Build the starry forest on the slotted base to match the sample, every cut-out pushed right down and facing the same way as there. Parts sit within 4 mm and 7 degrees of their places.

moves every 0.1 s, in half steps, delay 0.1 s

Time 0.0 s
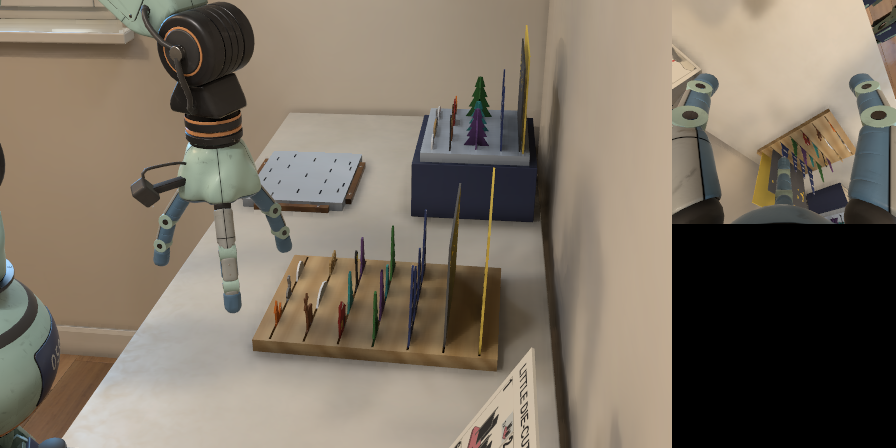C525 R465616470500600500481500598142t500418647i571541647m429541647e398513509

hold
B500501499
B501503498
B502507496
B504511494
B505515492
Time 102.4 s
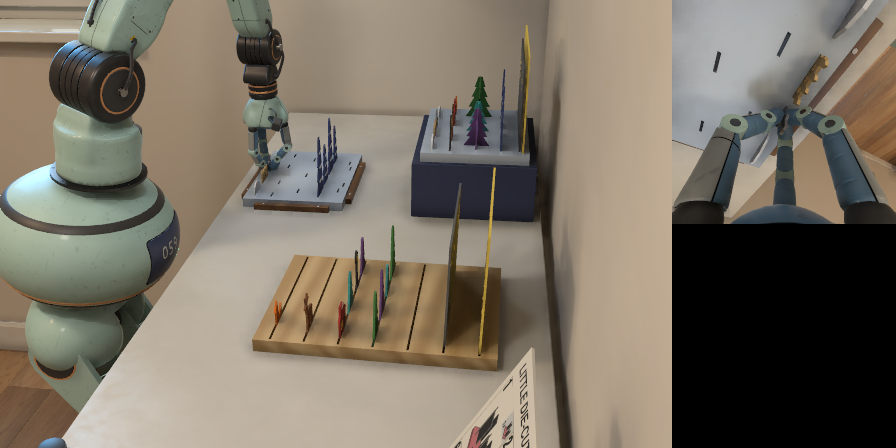C525 R459671687502600500402502518000t500491646i506504644m496504645e441530652

R498500499t500498500i502501500m498501500
R501496498t500497500i503502500m497502500
R501480498t500492500i507503500m491504500
R501460498t500490500i507503501m491504501
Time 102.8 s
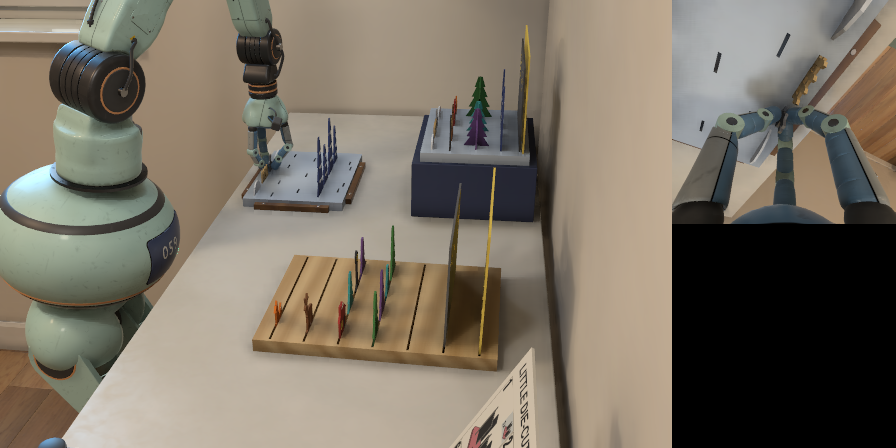C525 R459670687502600500402502518006t500487646i509506645m493506645e441530652

R502448494t500494500i507503501m492503501
R509444487500504500500i504502501
R519454466500512500500
R528468443500520500500
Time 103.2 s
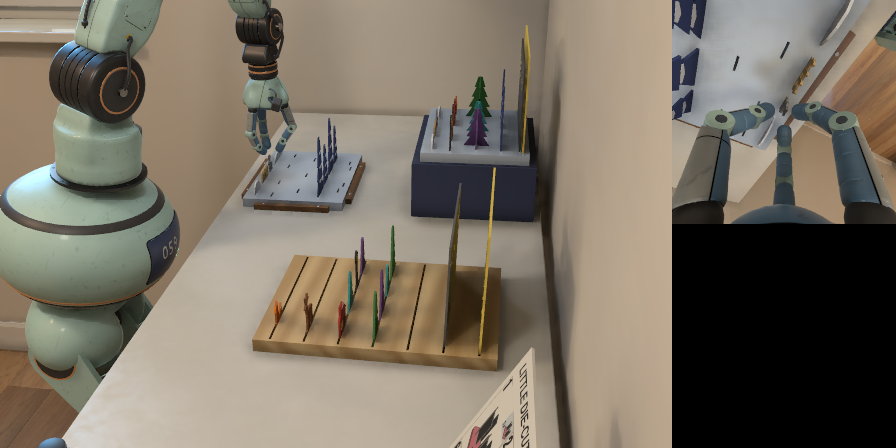C525 R461658685502600500402502520022t500480646i516509646m484510646e436524644

R537480421500532500500i501500500m499500500
R539488406499540502500
R538492401499548502500
R539494396500554500500
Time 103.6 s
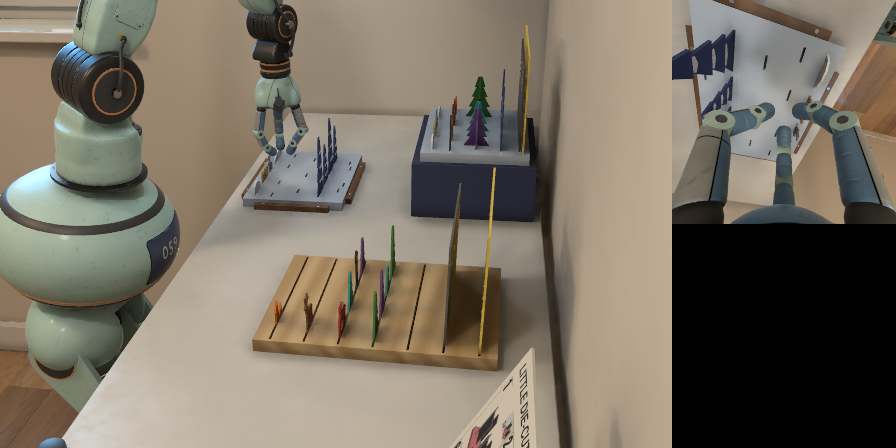C525 R469654666501600500411501545023t500480646i517509646m483510646e435519633

R537494399498558499500
R536492404497560500500
R531494406497560500500
R526498409498558499500
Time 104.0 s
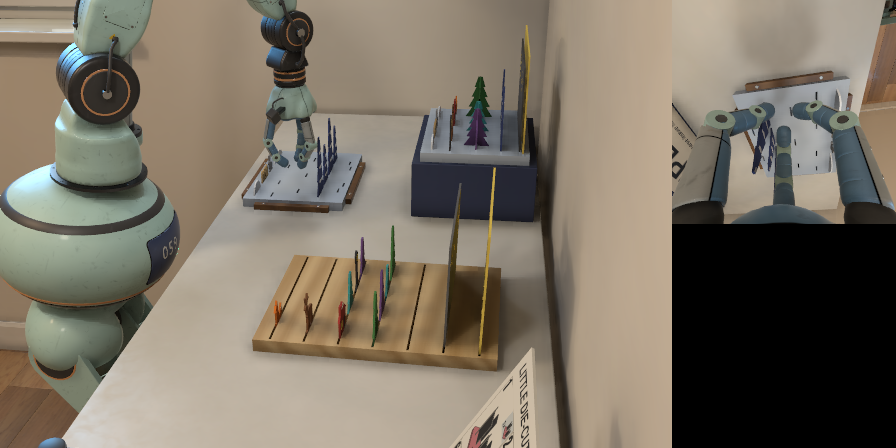C525 R476653645501600500438500579024t500480646i517509646m483510646e435517622

R522498413498558499500
R520496419497558500500
R517494419499558502500
R517494417500560500500
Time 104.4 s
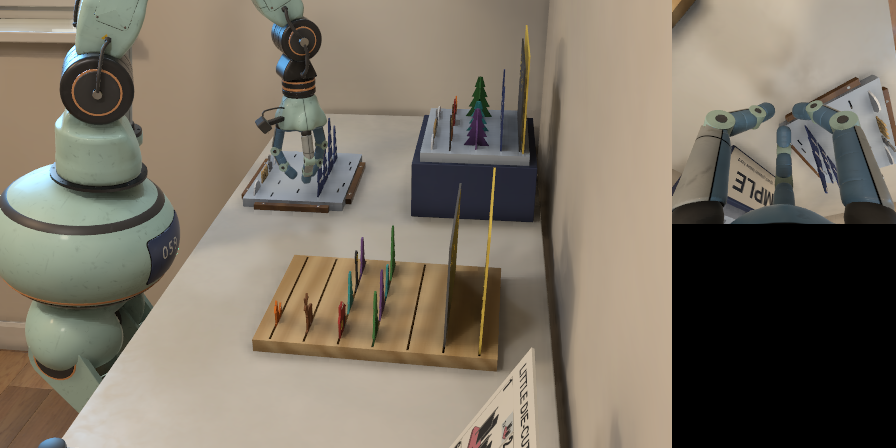C525 R481652626500600500478500597024t500480646i517510646m483510646e435516615

R517496417498560499500
R517496419497558500500
R514496420499558502500
R513494421497558500500
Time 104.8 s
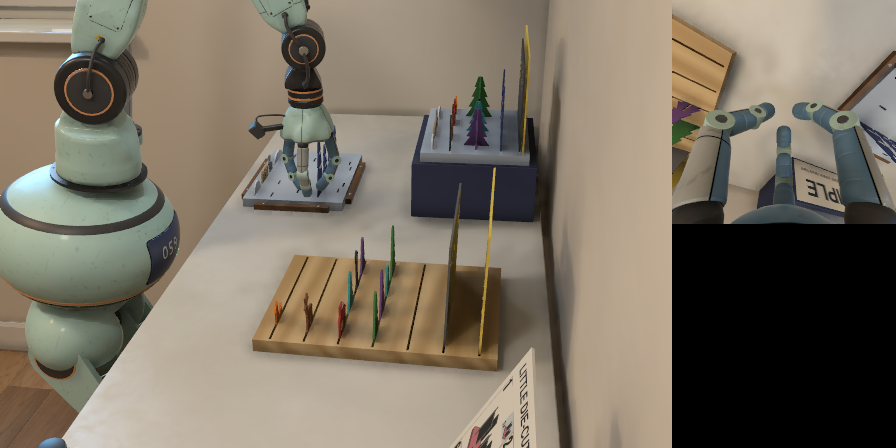C525 R484651608500600500523500597024t500480646i517510646m483510646e435516608

R510494421497558500500
R510494421500558500500
R508496420500558500500
R507496416497558500500
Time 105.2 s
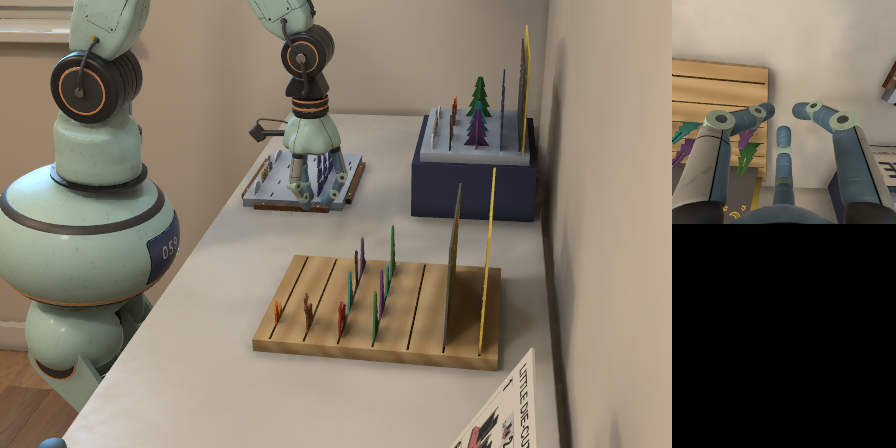C525 R486650590500600501562500578024t500480646i517510646m483510646e436517603

R502496412497558500500
R502496412498556499500
R501496403500558500500
R501494398499558502500
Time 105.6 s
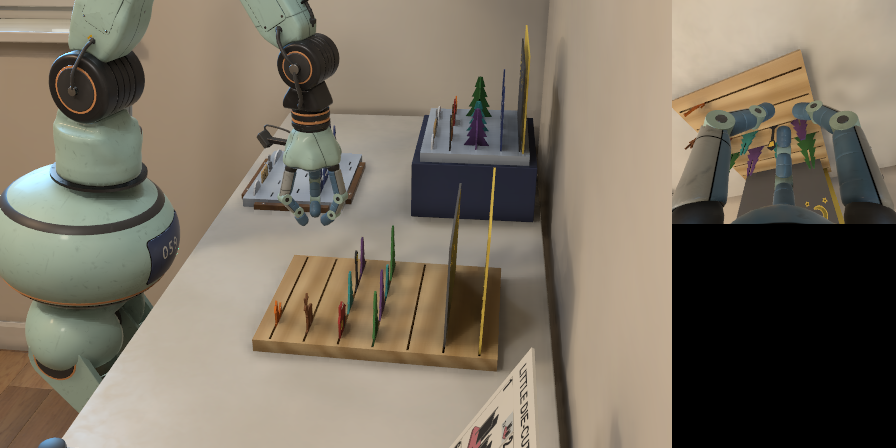C525 R487649571500600500590500543024t500480646i517510646m483510646e437518596

R501494395497556500500
R501494392498552499500
R498496392500546500500
R496498401499540502500
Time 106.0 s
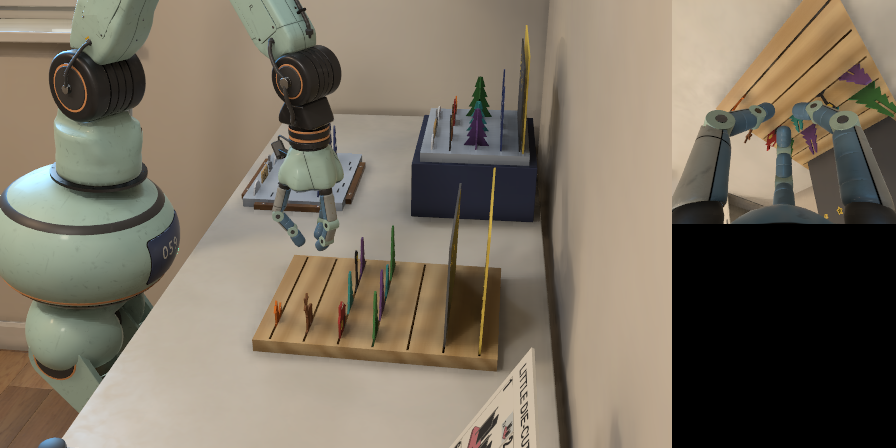C525 R487647547500600501600500503024t500480646i517510646m483510646e439522586

R494508415497530500500
R495520432497520500500
R497528458497512500500
R499528480498506499500
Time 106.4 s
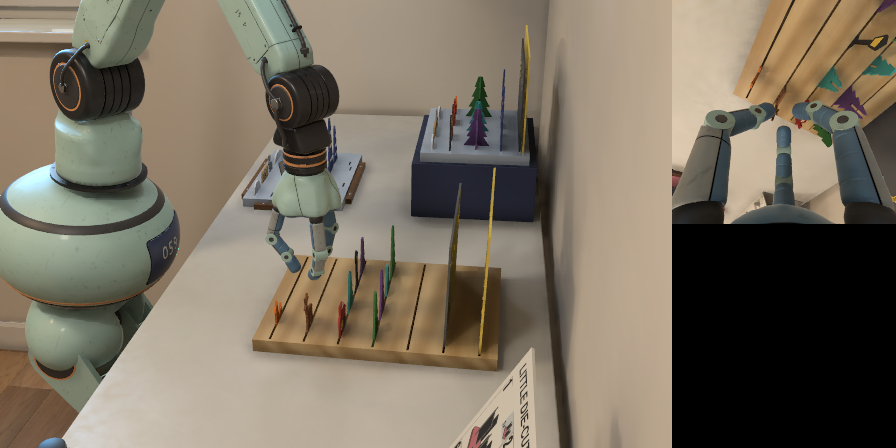C525 R485650530500600501598500482024t500480646i517510646m483510646e442527576

R500518494
hold
hold
hold
R500514503
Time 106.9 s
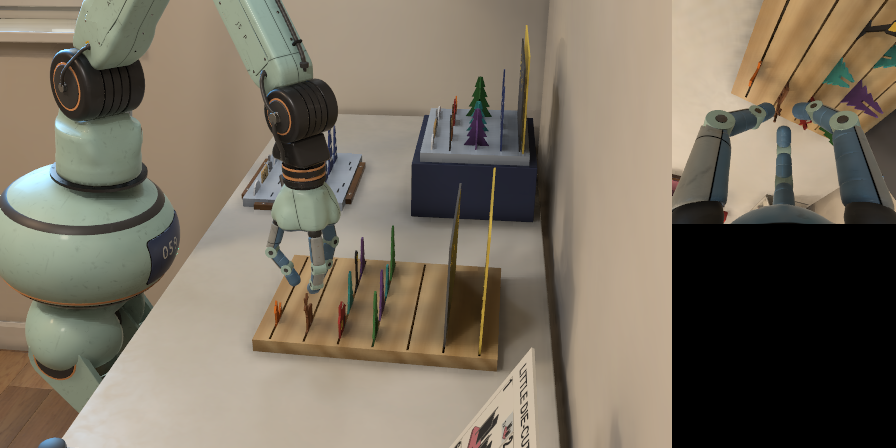C525 R485653528500600500598500481024t500480646i517510646m483510646e443529574

R500530503
R502544501
R500552503499500502500
R502544501
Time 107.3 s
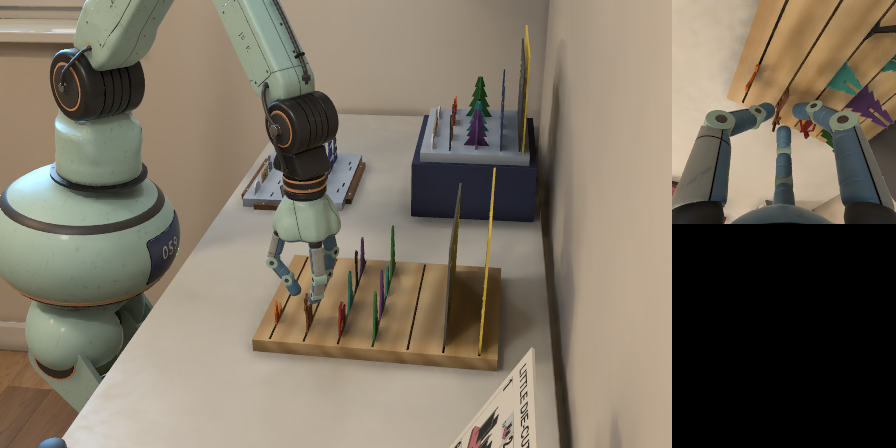C525 R485659529500600500598500481024t500480646i517510646m483510646e446532571

R503528500
R500514500
hold
hold
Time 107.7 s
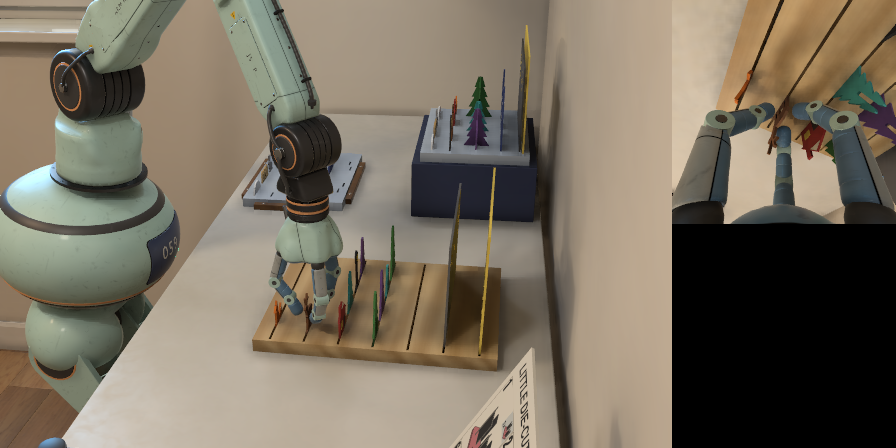C525 R486666529499600500598500481024t500480646i517510646m483510646e449535569

hold
Rt500504500i496498500m504498500
hold
Rt500504500m504498500
Rt500504500i496498500m504498500
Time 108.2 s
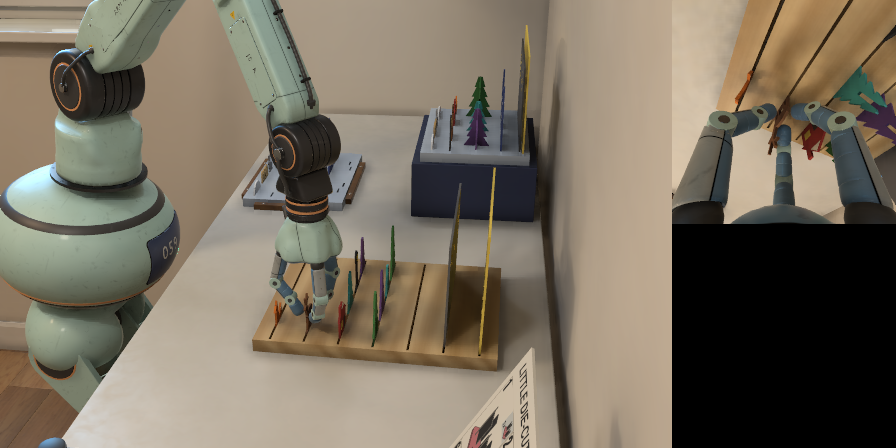C525 R485666529500600499598500481018t500483646i515508646m485508646e449535569

Rt500504500m504498500
Rt500504500i496498500m504498500
Rt500504500i496498500m504497500
Rt500504500i496498500m504497500
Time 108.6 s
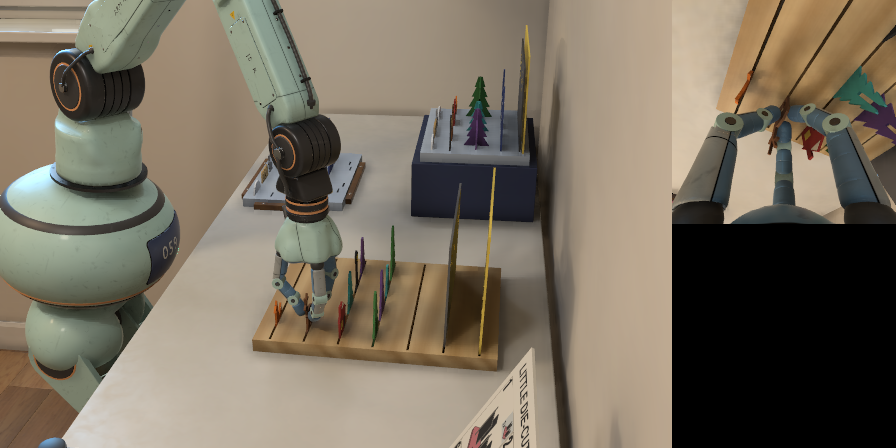C525 R485666529500600499598500481009t500488646i511506646m490506647e449535569

R500498500t500499500i496497500m502498500
R500494500i496497500m500500499
R500488500t500502499i499499499m502499499
R500482500t500513494i489493492m513492492
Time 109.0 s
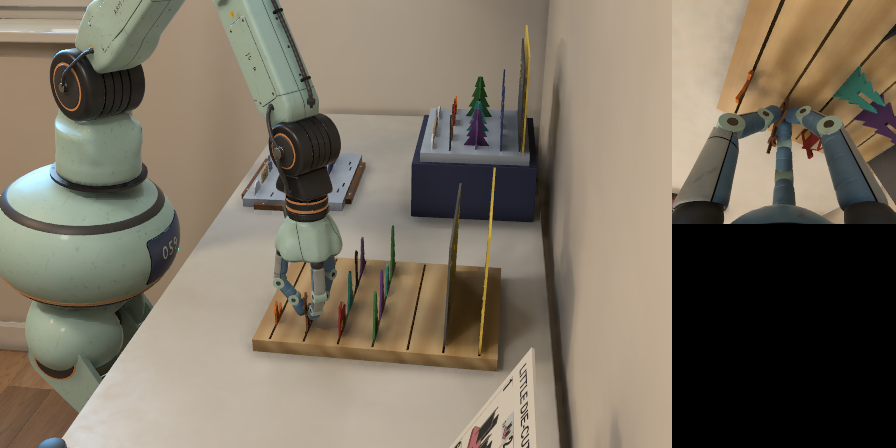C525 R485665529500600500598500481005t500487647i507504647m492505647e448535569

R500478500t500521489i479487483m524486483
R500478500t500525484i472483475m529482474
R501480498m528483475
R501488498
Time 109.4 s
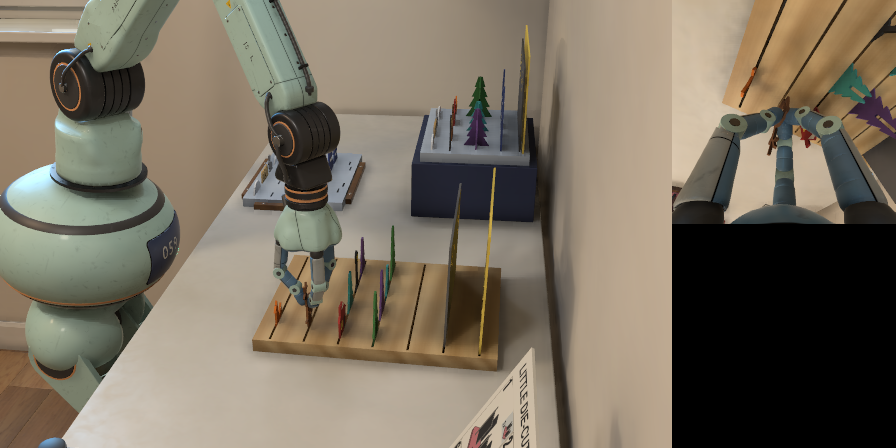C525 R485661529500600499598500481000t500491646i506504646m495504645e447533571

hold
hold
R501484508500496500500
R501468520500494500500
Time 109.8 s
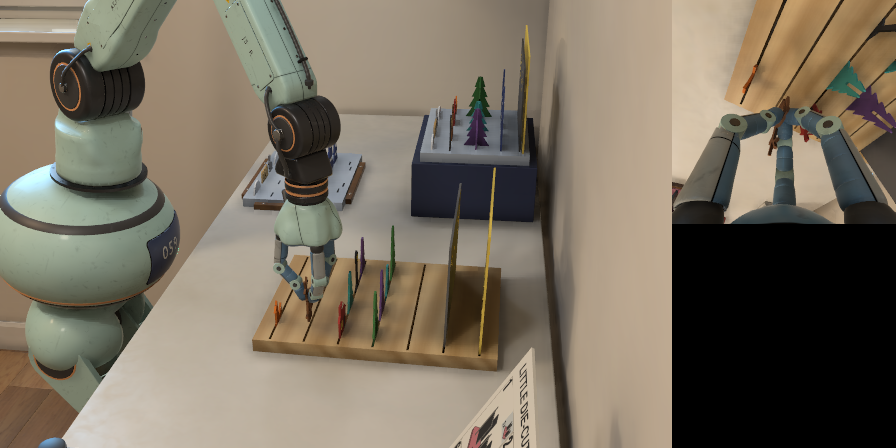C525 R486659529500600499598500481000t500491646i506504646m496504645e446532572

R503466542500486500500
R506474563500476500500
R509486584500464500500
R511494597502454501500
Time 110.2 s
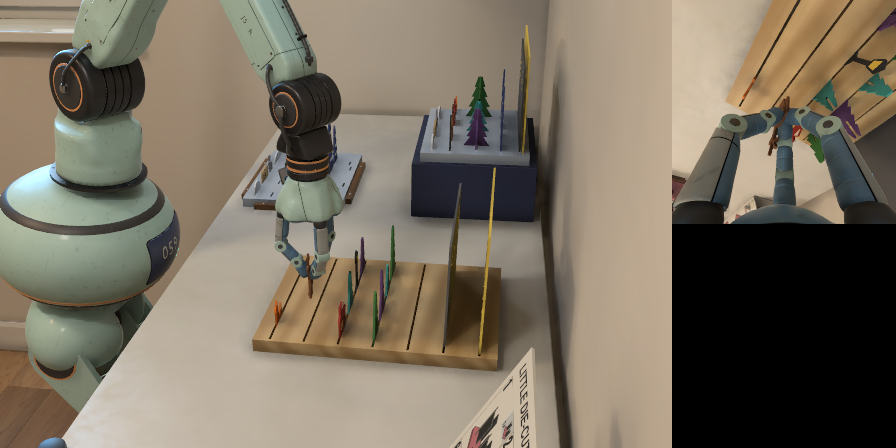C525 R486653538500600499600500492000t500491646i506504646m496504645e443527579

R510498599502448501500
R508498597500444500500
R503500595502444501500
R498502588502444501500
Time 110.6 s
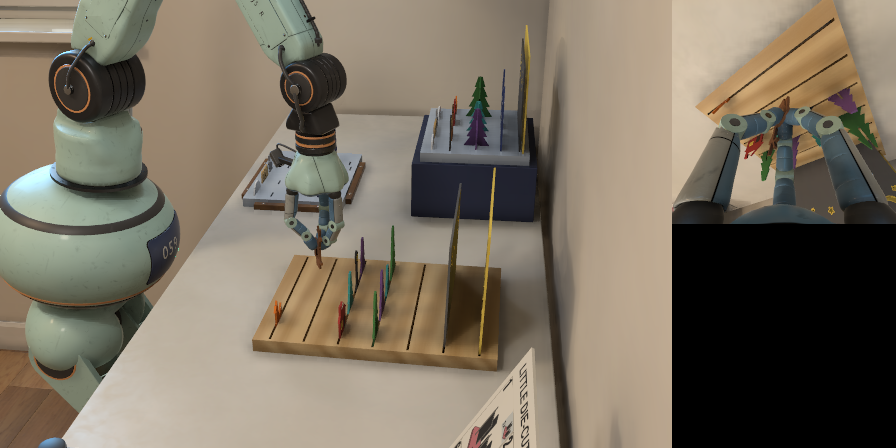C525 R489652559500600498595501530000t500491646i506504646m496504645e442522589

R496502584503444500500
R497502582501444498500
R497502577500444500500
R495500573502442501500
